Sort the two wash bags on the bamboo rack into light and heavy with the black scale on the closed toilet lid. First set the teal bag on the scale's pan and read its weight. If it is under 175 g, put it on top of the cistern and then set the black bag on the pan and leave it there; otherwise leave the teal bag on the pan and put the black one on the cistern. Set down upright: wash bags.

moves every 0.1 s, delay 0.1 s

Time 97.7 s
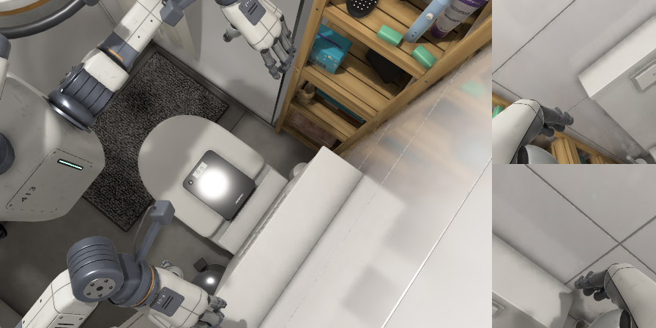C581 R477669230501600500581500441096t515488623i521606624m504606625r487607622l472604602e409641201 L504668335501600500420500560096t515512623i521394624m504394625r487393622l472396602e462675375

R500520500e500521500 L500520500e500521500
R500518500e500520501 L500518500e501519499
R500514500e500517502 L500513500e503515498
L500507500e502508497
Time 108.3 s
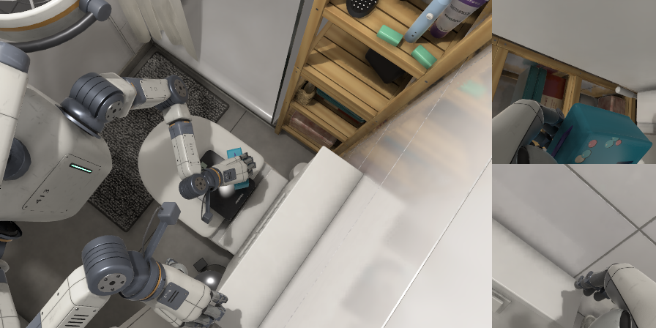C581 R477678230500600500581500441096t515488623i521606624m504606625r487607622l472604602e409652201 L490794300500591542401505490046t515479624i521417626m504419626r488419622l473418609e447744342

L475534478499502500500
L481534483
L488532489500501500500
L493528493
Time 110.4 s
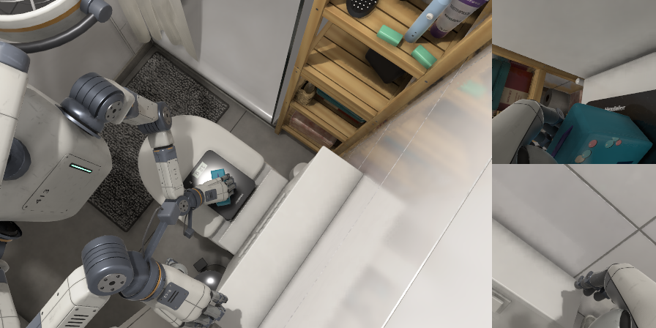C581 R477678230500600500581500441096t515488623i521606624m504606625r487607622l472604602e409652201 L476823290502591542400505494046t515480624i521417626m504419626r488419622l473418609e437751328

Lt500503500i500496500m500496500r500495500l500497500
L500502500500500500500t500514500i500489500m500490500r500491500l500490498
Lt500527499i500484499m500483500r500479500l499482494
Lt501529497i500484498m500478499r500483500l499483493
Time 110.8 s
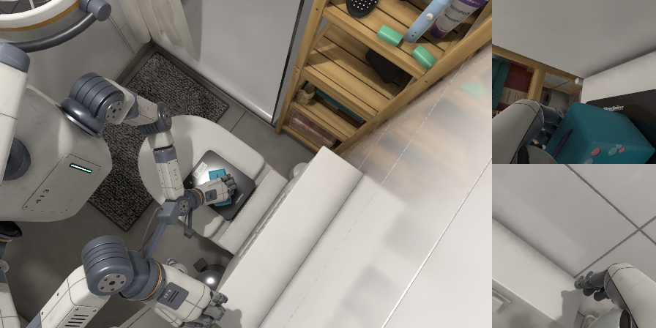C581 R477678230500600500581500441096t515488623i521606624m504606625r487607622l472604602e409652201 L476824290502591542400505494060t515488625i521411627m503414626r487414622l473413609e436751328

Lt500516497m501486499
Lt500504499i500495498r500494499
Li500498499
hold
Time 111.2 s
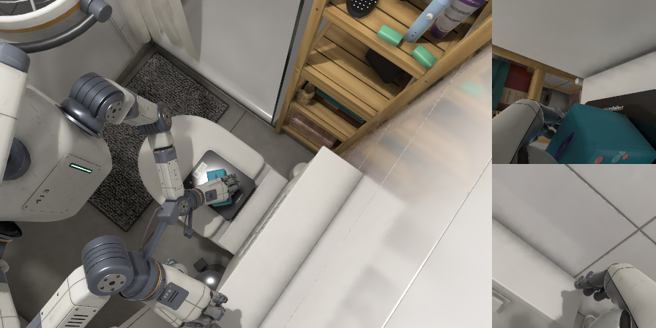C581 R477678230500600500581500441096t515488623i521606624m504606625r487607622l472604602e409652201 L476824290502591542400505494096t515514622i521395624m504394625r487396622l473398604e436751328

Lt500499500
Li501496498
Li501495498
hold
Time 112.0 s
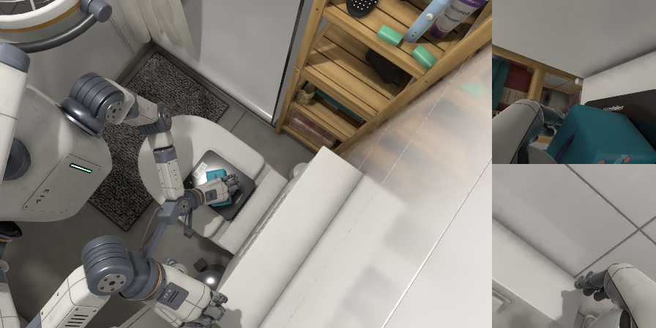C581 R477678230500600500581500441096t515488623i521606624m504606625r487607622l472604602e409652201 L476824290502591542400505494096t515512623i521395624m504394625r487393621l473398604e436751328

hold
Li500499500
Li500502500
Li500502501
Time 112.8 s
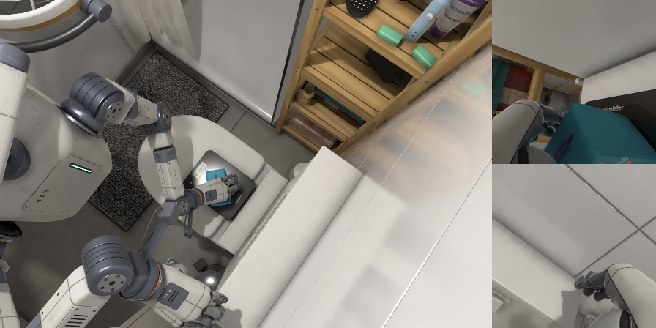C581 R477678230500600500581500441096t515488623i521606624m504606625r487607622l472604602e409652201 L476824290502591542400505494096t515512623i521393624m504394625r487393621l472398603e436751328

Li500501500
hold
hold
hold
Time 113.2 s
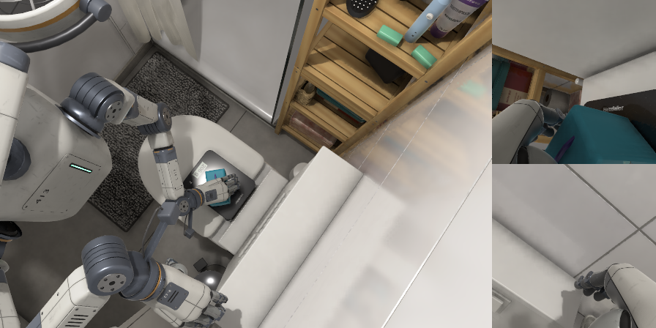C581 R477678230500600500581500441096t515488623i521606624m504606625r487607622l472604602e409652201 L476824290502591542400505494096t515512623i521397625m504394625r487393621l472398603e436751328

hold
Li500496498
Li500495498
Li500494498
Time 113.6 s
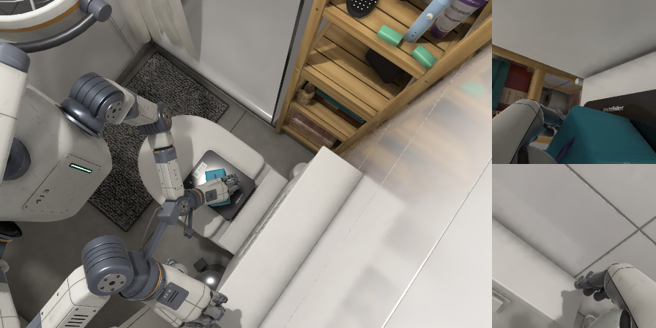C581 R477678230500600500581500441096t515488623i521606624m504606625r487607622l472604602e409652201 L476824290502591542400505494096t515512623i521398625m504394625r487393621l472398603e437751328

hold
hold
Li501500500
Li500502500
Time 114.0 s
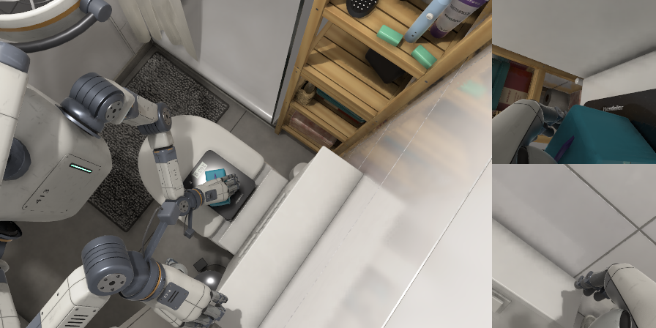C581 R477678230500600500581500441096t515488623i521606624m504606625r487607622l472604602e409652201 L476824290502591542400505494096t515512623i521392623m504394625r487393621l472397603e436751328

hold
hold
hold
Li500500501
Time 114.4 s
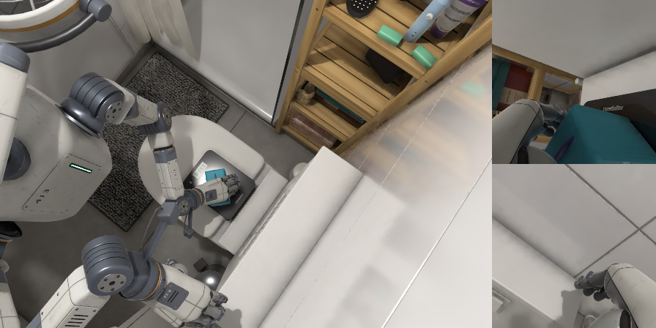C581 R477678230500600500581500441096t515488623i521606624m504606625r487607622l472604602e409652201 L476824290502591542400505494096t515512623i521394624m504394625r487393621l472397603e436751328

hold
hold
hold
hold
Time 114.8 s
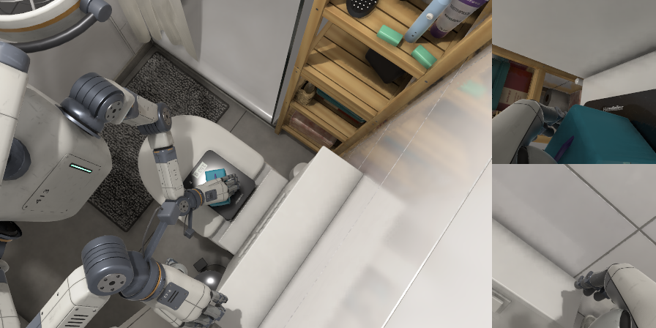C581 R477678230500600500581500441096t515488623i521606624m504606625r487607622l472604602e409652201 L476824290502591542400505494096t515512623i521395624m504394625r487393621l472397603e436751328

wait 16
L501487502500501500500e505498508
L504474504500502500500e508496515
L509466507501504500500e510494519
L514462510502505501500e513492521
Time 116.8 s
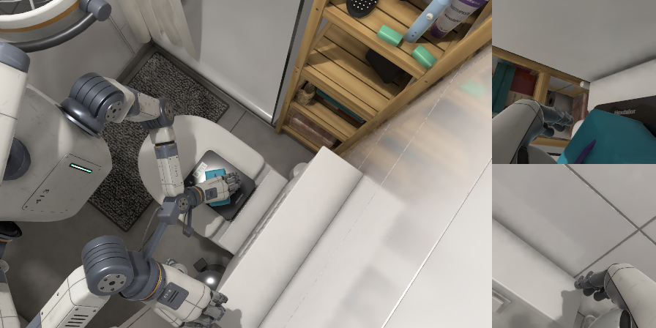C581 R477678230500600500581500441096t515488623i521606624m504606625r487607622l472604602e409652201 L477817291503591542400505496096t515512623i521395624m504394625r487393621l472397603e438750331

L521461514503508501500
L526460517504510501500
L528462519505511501500
L530465520505512501500
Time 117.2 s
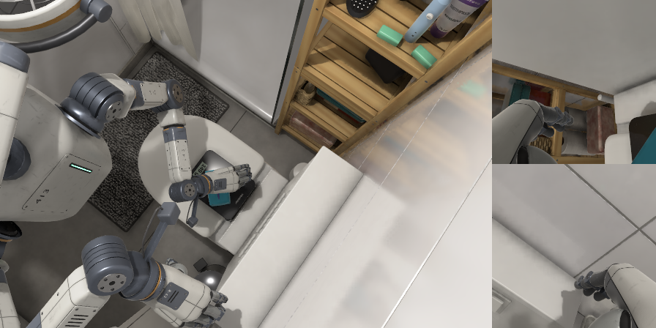C581 R477678230500600500581500441096t515488623i521606624m504606625r487607622l472604602e409652201 L487799297508589545400504509096t515513623i521395624m504393625r487393621l472397603e445745342

L532466522505513501500
L531467522505514501500
L531466523506515500500e523465529
L531467523507515500500e522460528
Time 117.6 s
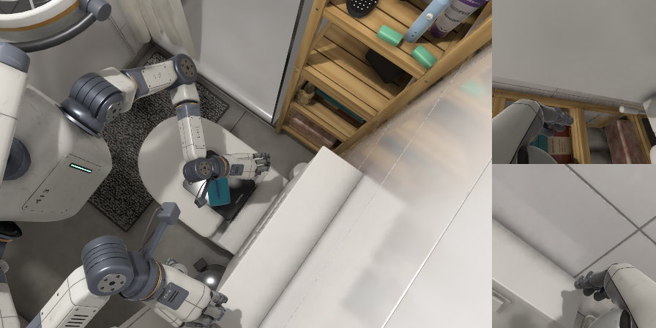C581 R477678230501600500581500441096t515488623i521606624m504606625r487607622l472604602e409652201 L502784307516585549404501529096t515513623i521395624m504393625r487393621l472397603e455734354

L531466523507515499500
L529465523507515499500
L527465523509515499500
L527464523510515497500
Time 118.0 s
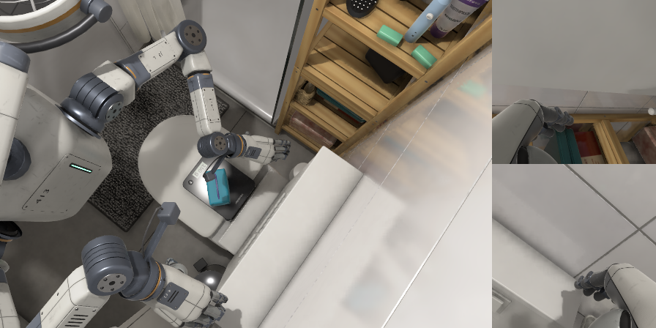C581 R477678230501600500581500441096t515488623i521606624m504606625r487607622l472604602e409652201 L516768317529580553414498551096t515513623i521395624m504393625r487393621l472397603e463715366

L528464522510513495500
L529465520510511494500
L532465519511509492500
L534466518511507490500
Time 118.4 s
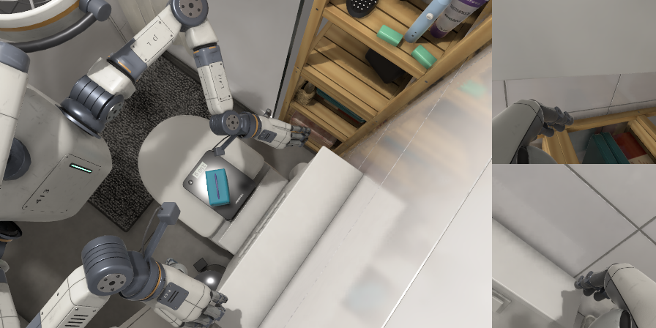C581 R477678230500600500581500441096t515488623i521606624m504606625r487607622l472604602e409652201 L529752326545568558425494566096t515513623i521395624m504393625r487393621l472397603e467690371

L535468516510504489500
L536470515510502487500
L537472513510501486500
L537474512510500487500
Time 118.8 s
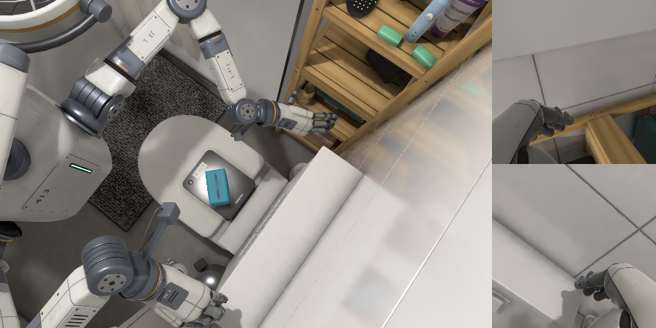C581 R477678230500600500581500441096t515488623i521606624m504606625r487607622l472604602e409652201 L545737333559549564428496570096t515513623i521395624m504393625r487393621l472397603e468680371

L535477510509498488500
L530482508508498489500
L518490505505499493500
hold
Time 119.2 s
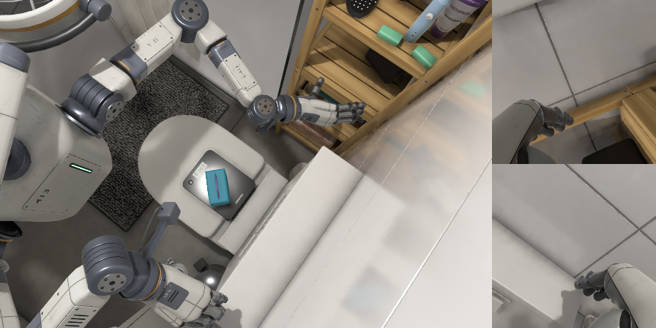C581 R477678230500600500581500441096t515488623i521606624m504606625r487607622l472604602e409652201 L559728337564530570426500568096t515513623i521395624m504393625r487393621l472397603e467697370

hold
hold
hold
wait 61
L484513492496494503500t500498501i500501500m500502500r500502500l499500500
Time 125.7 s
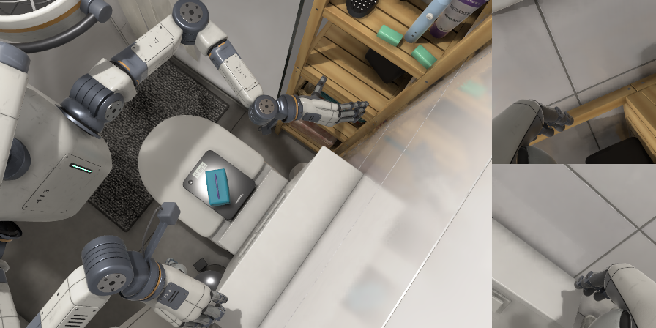C581 R477678230500600500581500441096t515488623i521606624m504606625r487607622l472604602e409652201 L560728337565529570426500568096t515513623i521395624m504393625r487393621l472397603e468698370

L468527484491488506500l499500500
L463533481489486507500i500501500l500499500
L464534482490486507500
L464535481490486507500
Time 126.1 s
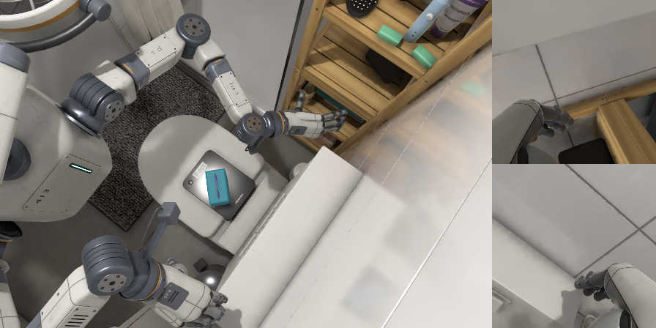C581 R477678230500600500581500441096t515488623i521606624m504606625r487607622l472604602e409652201 L546739331550543575416502554096t515511623i521396624m504395625r487395621l472397603e467709366

L465535481489486507500
L465536481489486507500
L465536481489487506500
L466534481489488505500
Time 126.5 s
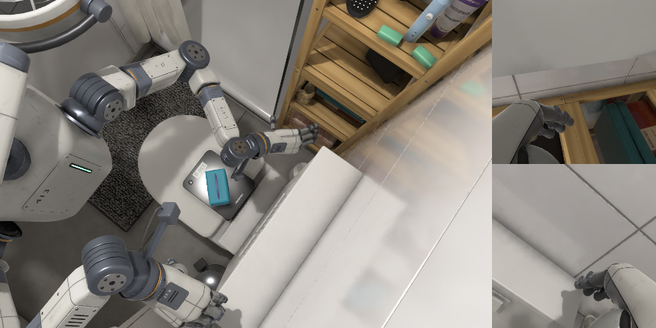C581 R477678230500600500581500441096t515488623i521606624m504606625r487607622l472604602e409652201 L530756323529559575407500536096t515511624i521396624m504395625r487395621l472396603e464724357

L465534480489488504500e488523482
L465534479489488503500
L465533479489489502500
L464532478490490502500
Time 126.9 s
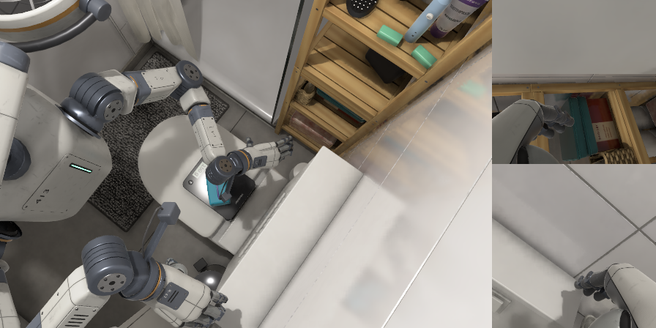C581 R477678230500600500581500441096t515488623i521606624m504606625r487607622l472604602e409652201 L514771314513573567402500518096t515511624i521396624m504395625r487395621l472396603e459735349

L463532478490491501500
L464531478490491500500
L464531478490491499500
L464532477490492499500
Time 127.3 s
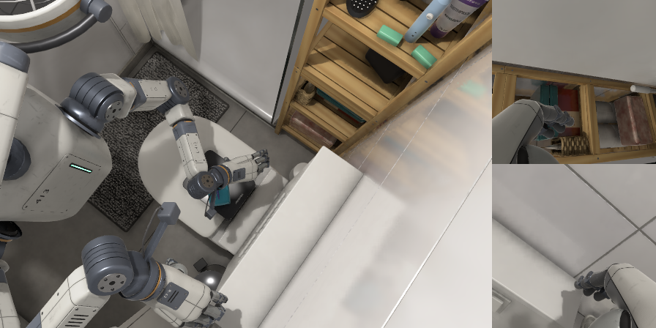C581 R477678230500600500581500441096t515488623i521606624m504606625r487607622l472604602e409652201 L497785304503582557400501504096t515511624i521396624m504395625r487395621l472396603e449744342

L464533477491492498500e476512486
L467534479492493498500
L469535480492494498500
L476534485494495498500
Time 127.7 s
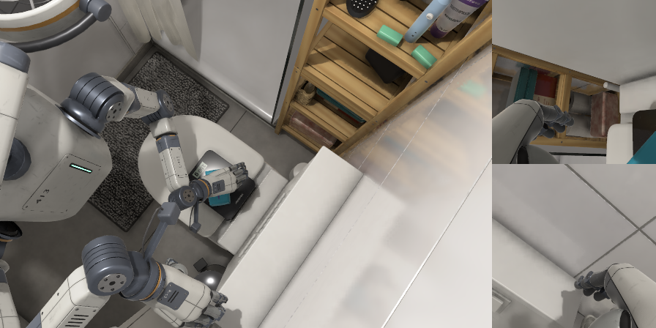C581 R477678230500600500581500441096t515488623i521606624m504606625r487607622l472604602e409652201 L481801294500589546400504493096t515511624i521396624m504395625r487395621l472396603e438749336

L485529490496497498500
L492518494
hold
L500500500
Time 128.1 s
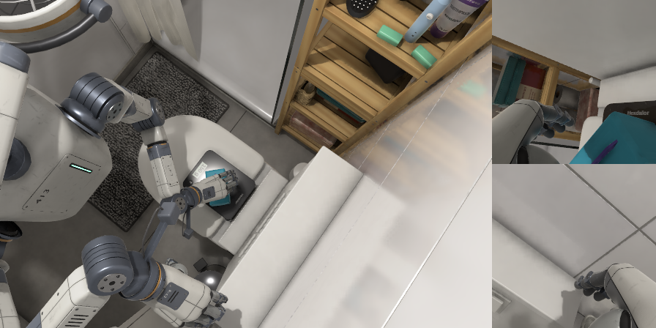C581 R477678230500600500581500441096t515488623i521606624m504606625r487607622l472604602e409652201 L475811290501591541401506489096t515511624i521396624m504395625r487395621l472396603e431751331

hold
hold
hold
L500511500
L500521499
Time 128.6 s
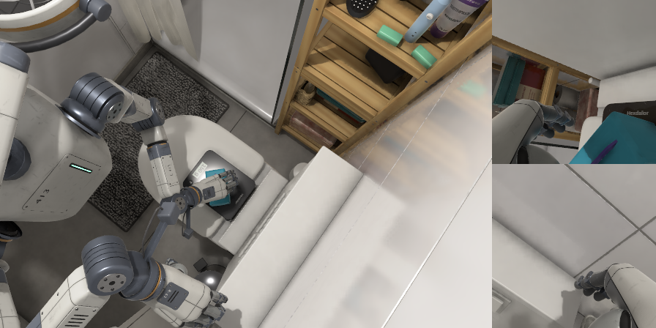C581 R477678230500600500581500441096t515488623i521606624m504606625r487607622l472604602e409652201 L475811290501591541401506489096t515511624i521396624m504395625r487395621l472396603e431751331

L500523499
L500520499500501500500
L499516500
L500512500
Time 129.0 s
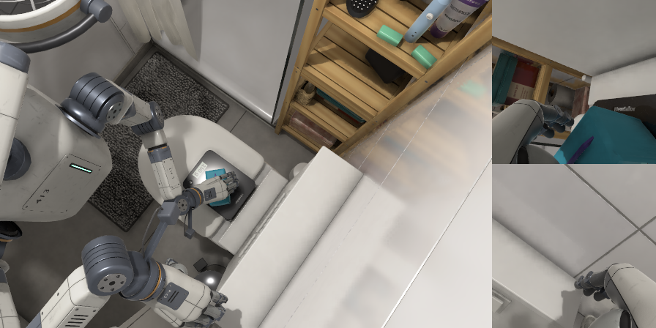C581 R477678230500600500581500441096t515488623i521606624m504606625r487607622l472604602e409652201 L475820290501591541401505490096t515511624i521396624m504395625r487395621l472396603e431752328

L500506500
L500502499
hold
L500500500
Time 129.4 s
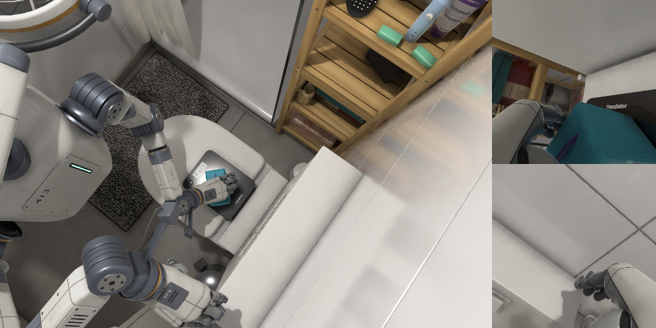C581 R477678230500600500581500441096t515488623i521606624m504606625r487607622l472604602e409652201 L475823290501591541401505490096t515511624i521396624m504395625r487395621l472396603e431752327

Lt500495501i500507501m500506500r500506500l500503502
Lt500489501i500515501m500512500r500512500l500508504
Lt500487500i500514500m500512500r500512500
Lt500489500i500511500m500512500r500512500l500508503
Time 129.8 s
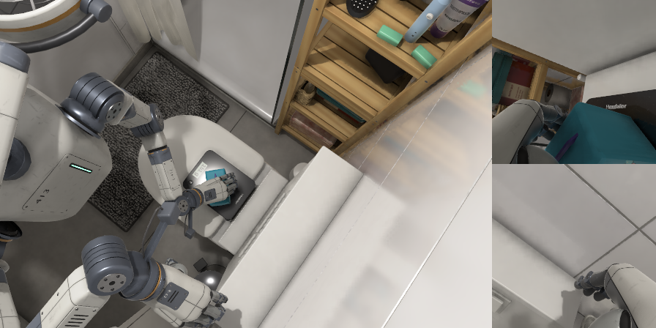C581 R477678230500600500581500441096t515488623i521606624m504606625r487607622l472604602e409652201 L475823290501591541401505490087t515505625i521404626m504402625r487402621l472400605e431752327

Lt500493500i500512500m500512500r500512500l500508503
Lt500503500i500501500m500512500r500512500l500518502
Lt499491500i500502500m500499500r500501500l500507501
Lt500475500i500506500m500498500r501500500
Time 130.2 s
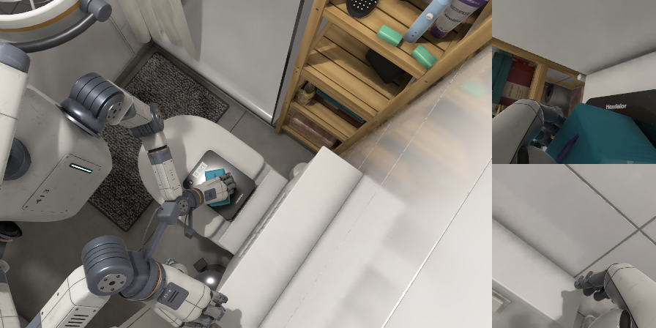C581 R477678230500600500581500441096t515488623i521606624m504606625r487607622l472604602e409652201 L475823290501591541401505490071t516501624i521415625m504415625r487416622l472414609e431752327

Lt501462496i500514499m500501499r500501500l501497500
Lt501465496i500517499m500507499l501501501
Lt500467495i499520498m500510499r500504500l501505501
Li499521498m500511499r501505500l500505501
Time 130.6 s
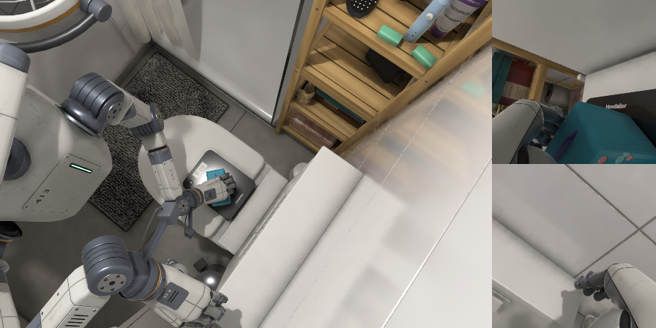C581 R477678230500600500581500441096t515488623i521606624m504606625r487607622l472604602e409652201 L475823290500591541401505490063t516492625i521414625m504413625r487414622l472414609e431752327

Lr501505500
Lr500505499
Lt500469493i500522496m500511498r500505499l500502500
Lt501469493i500522496m500512498r500505500
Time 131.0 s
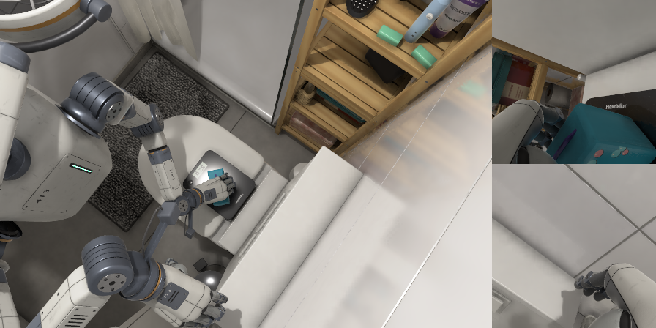C581 R477678230500600500581500441096t515488623i521606624m504606625r487607622l472604602e409652201 L475823290501591541401505490054t516487624i520418625m504418625r488418622l472418610e431752327

Lt501469493i500522496r500505500l500499500
hold
L500499500i500519496r500505499l500499500
L500494500
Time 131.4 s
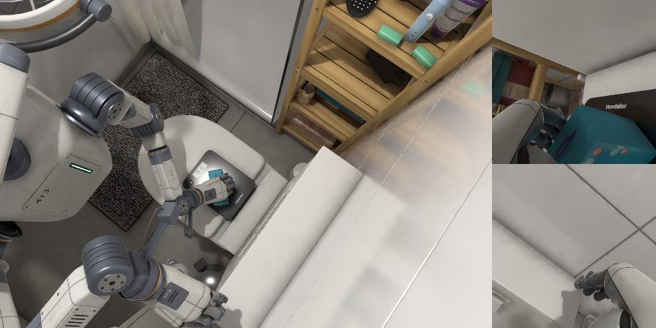C581 R477678230500600500581500441096t515488623i521606624m504606625r487607622l472604602e409652201 L475823290501591541401505490048t515485624i521422625m504422625r487421621l472417610e431752327

L500487500
L501480500e503498508
L501478500e504498508
L500485500
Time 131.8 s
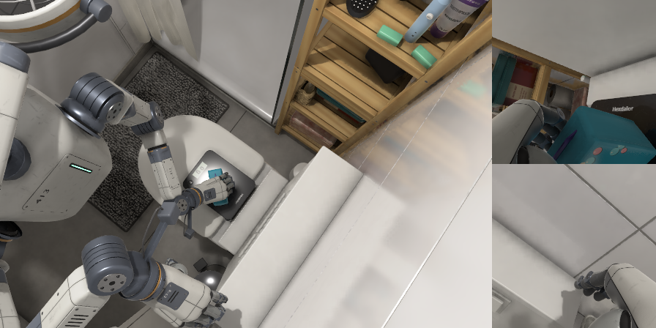C581 R477678230500600500581500441096t515488623i521606624m504606625r487607622l472604602e409652201 L475818290501591541401505490046t515484624i521423625m504423625r487423621l473417610e431752329

hold
hold
hold
L508478502499505500500
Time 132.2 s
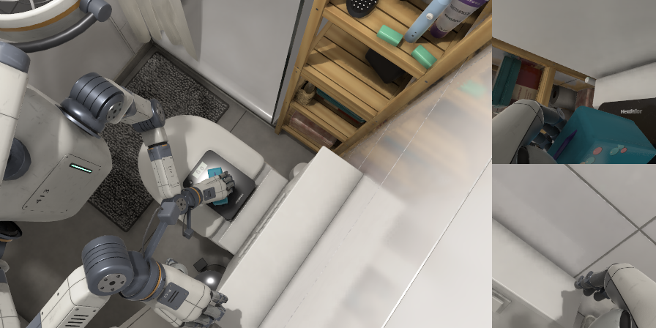C581 R477678230500600500581500441096t515488623i521606624m504606625r487607622l472604602e409652201 L475814290501591541401505490046t515484624i521423625m504423625r487423621l473417610e432751330

L516457505498511500500
L521452508498515500500
L525454510498517500500
L528455510498518500500e527480534
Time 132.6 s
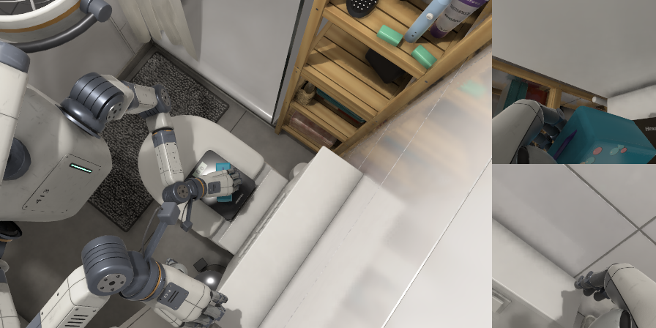C581 R477678230500600500581500441096t515488623i521606624m504606625r487607622l472604602e409652201 L483798292507592538400505507046t515484624i521423625m504423625r487423621l473417610e436749339

L528455510498519500500
L528455510499519500500
L527455510499518500500
L528454509498518500500
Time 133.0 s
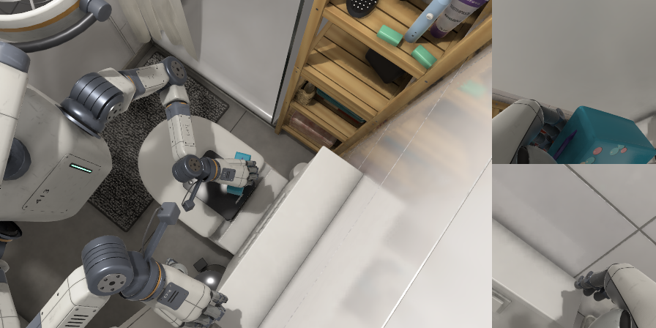C581 R477678230500600500581500441096t515488623i521606624m504606625r487607622l472604602e409652201 L496778296517593532406505534046t515484624i521423625m504423625r487423621l473417610e447738354

L526454509498517500500e525457529
L523452508499515500500e523454526
L521451507499513500500
L518450506499511499500
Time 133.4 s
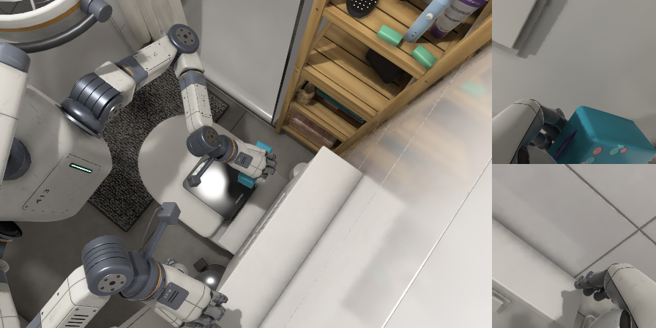C581 R477678230500600500581500441096t515488623i521606624m504606625r487607622l472604602e409652201 L508757299524594524417506556046t515484624i521423625m504423625r487423621l473417610e458720366

L514448504500509499500
L510448502500506499500
L508447501500503499500
L505446500501501499500e515459500
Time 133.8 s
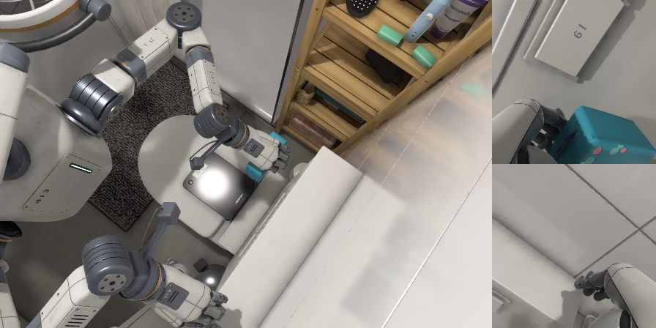C581 R477678230500600500581500441096t515488623i521606624m504606625r487607622l472604602e409652201 L514734300528594521425508565046t515484624i521423625m504423625r487423621l473417610e463705371

L502447499502500499500e512435501
L501452499502498499500e503425500
L500456498502497500500e496431497
L501455495502497501500e494438489
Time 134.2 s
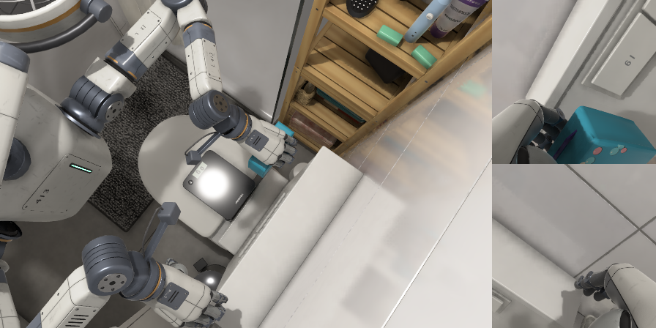C581 R477679230500600500581500441096t515488623i521606624m504606625r487607622l472604602e409652201 L515712300529593523424508565046t515484624i521423625m504423625r487423621l473417610e468680371

L504450493503498501500e493444484
L510451487503498502500e497451477
L519457480e503460470
L528469473e508468464
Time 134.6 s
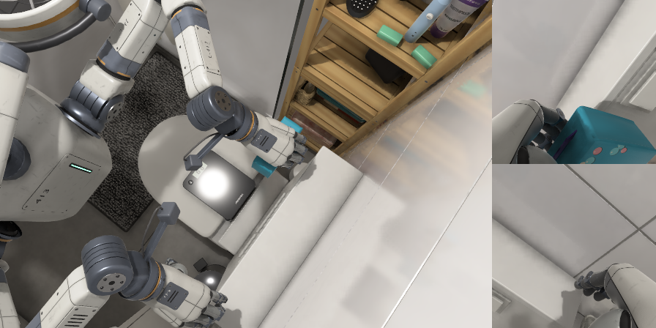C581 R477678230500600500581500441096t515488623i521606624m504606625r487607622l472604602e409652201 L518691295526593528422503563046t515484624i521423625m504423625r487423621l473417610e465655364

L534483468499500499500e511476462
L534495469498499498500e513485464
L531501474498499497500
L522503482498500497500
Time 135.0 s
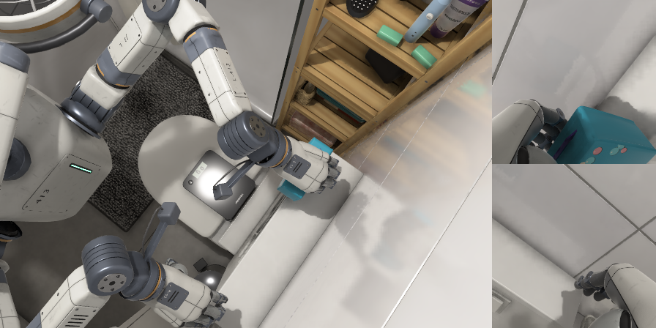C581 R477678230500600500581500441096t515488623i521606624m504606625r487607622l472604602e409652201 L532685281527593527422505562046t515484624i521423625m504423625r487423621l473417610e470644347

L510502493
hold
hold
hold
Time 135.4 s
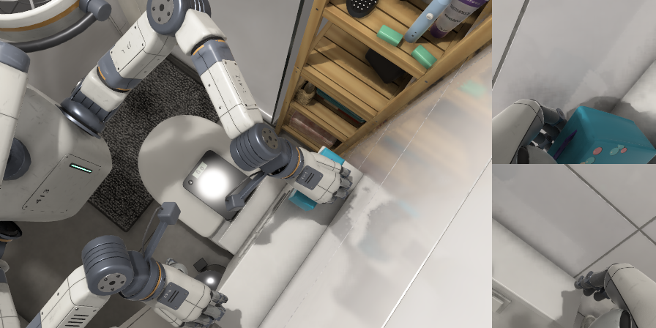C581 R477678230500600500581500441096t515488623i521606624m504606625r487607622l472604602e409652201 L536686278529592525422507562046t515484624i521423625m504423625r487423621l473417610e472643342

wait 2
L501500501t502471493i499517497m501507499r500504500l500499500
hold
L500500501
hold
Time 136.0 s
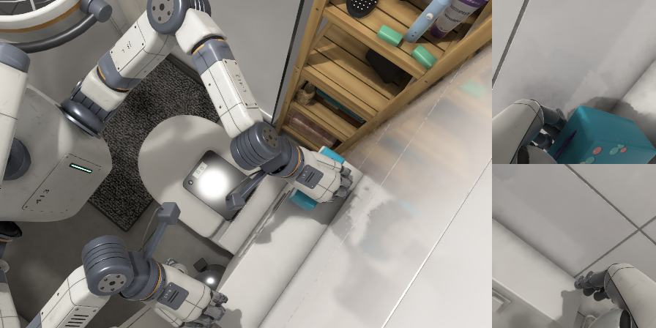C581 R477678230500600500581500441096t515488623i521606624m504606625r487607622l472604602e409652201 L537686278529592525422507562046t515484624i521423625m505423625r487423621l473417610e472643342

hold
L503504496
L506508493
L506509493
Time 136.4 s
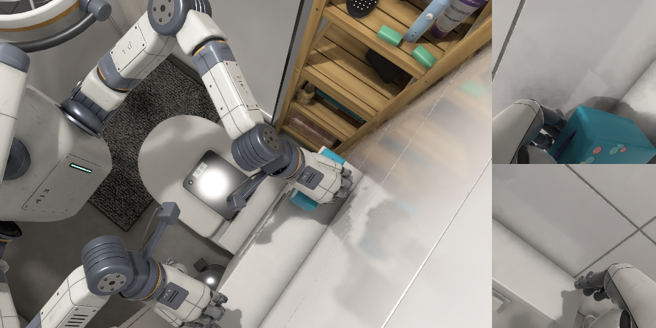C581 R477678230500600500581500441096t515488623i521606624m504606625r487607622l472604602e409652201 L537687277529592525422507562046t516484624i521424625m505423625r487423621l473416610e473643342

L503508496
L501506498
L500504500
L500502500
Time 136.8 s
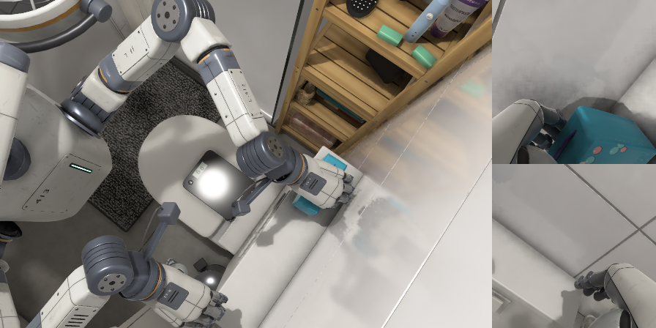C581 R477678230500600500581500441096t515488623i521606624m504606625r487607622l472604602e409652201 L539690276529592525422507562046t516484624i521423625m505423625r487423621l473416610e474644340

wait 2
L500501500t501485498i499509499m500503499r500502500
Lt500499500i500500501m500501500r500500501
Lt500502500i500498500m500498500r500498500l500498500
Lt500503500i500496500m500496500r500496500
Lt500509500i500490500m500490500r500490499l500490498
